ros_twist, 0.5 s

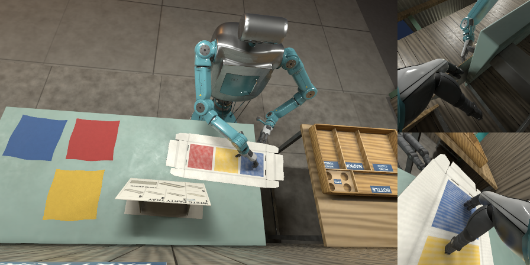R 547 76 821, 6 -2 -100, 44 90 1, 96, tips 14 -15 122, 21 105 124, 4 105 125. L 402 202 764, 74 -35 -58, -52 24 -82, 96, tips 15 12 123, 21 -106 124, 4 -102 126. Base. Camera 960 -376 2076, -42 11 -90, 0 99 13

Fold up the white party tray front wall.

right_twist: {linear: {x: 0.000, y: 0.000, z: 0.000}, angular: {x: 0.00, y: 0.00, z: 0.00}}
right_gripper: {position: 0.090}
right_thumb: {thumb_x: 0.005, thumb_y: 0.005, thumb_z: 0.002}
right_index: {index_x: 0.000, index_y: 0.002, index_z: 0.000}
right_middle: {middle_x: 0.002, middle_y: 0.002, middle_z: 0.000}
left_twist: {linear: {x: -0.004, y: 0.003, z: 0.018}, angular: {x: 0.03, y: 0.08, z: -0.01}}
left_gripper: {position: 0.096}
left_thumb: {thumb_x: 0.000, thumb_y: 0.000, thumb_z: 0.000}
left_index: {index_x: 0.000, index_y: 0.000, index_z: 0.000}
left_middle: {middle_x: -0.001, middle_y: -0.009, middle_z: -0.003}
cmd_vel: {linear: {x: 0.000, y: 0.000}, angular: {z: 0.000}}
